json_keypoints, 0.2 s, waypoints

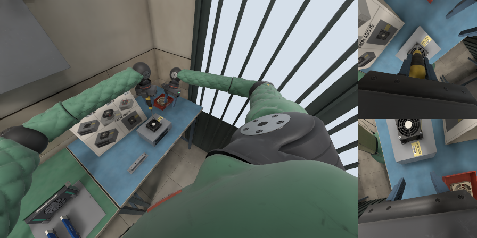R 679 -401 164, -11 41 -91, 96 28 1, 66. L 676 -253 255, 1 -1 -100, -70 -72 0, 29. Base. Head -38 50. Camera 125 -55 769, 50 -39 -77, -62 -79 0
{"right": {"points": [692.3, -449.9, 272.8, 638.1, -412.7, 163.6, 720.5, -388.4, 164.8]}, "left": {"points": [675.2, -252.6, 375.3, 659.0, -270.7, 255.2, 693.1, -235.7, 255.3]}, "base": [0.0, 0.0, 0.000], "head": [-0.664, 0.872]}

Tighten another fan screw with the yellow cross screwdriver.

{"right": {"points": [692.6, -450.2, 272.5, 638.4, -412.9, 163.4, 720.8, -388.7, 164.5]}, "left": {"points": [674.3, -254.1, 372.0, 665.8, -259.2, 252.0, 683.7, -250.3, 252.0]}}
